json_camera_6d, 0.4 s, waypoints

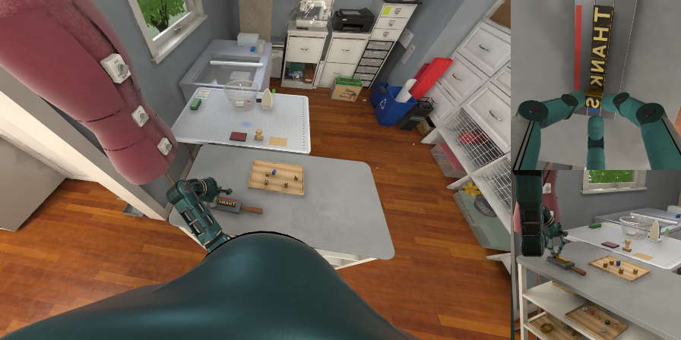R -190 131 763, 1 48 88, -60 71 -38, 20, tips 0 -22 155, 13 7 154, -16 9 153. Base. Camera 1499, 0 -58 -82
{"arm": {"position": [-0.190, 0.131, 0.763], "rotation": [0.803, 0.521, -0.290, -0.597, 0.709, -0.376], "gripper": 0.020, "thumb": [0.000, -0.022, 0.155], "index": [0.013, 0.007, 0.154], "middle": [-0.016, 0.009, 0.153]}, "base": [0.000, 0.000, 0.000]}

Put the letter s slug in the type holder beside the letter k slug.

{"arm": {"position": [-0.190, 0.133, 0.765], "rotation": [0.802, 0.522, -0.289, -0.597, 0.709, -0.376], "gripper": 0.017, "thumb": [0.000, -0.020, 0.155], "index": [0.012, 0.004, 0.153], "middle": [-0.016, 0.010, 0.153]}, "base": [0.000, 0.000, 0.000]}
